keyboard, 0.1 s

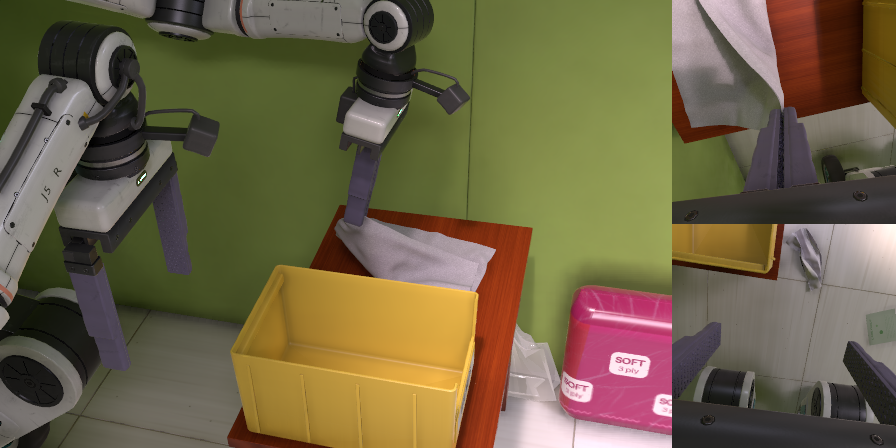R -213 554 634, 0 100 0, -28 0 -96, 128. L -11 640 894, -22 98 -1, -32 -9 -94, 2. Camera 1107, -3 59 81, 100 6 0

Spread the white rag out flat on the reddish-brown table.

L> d2 r1 w7 e1 x1
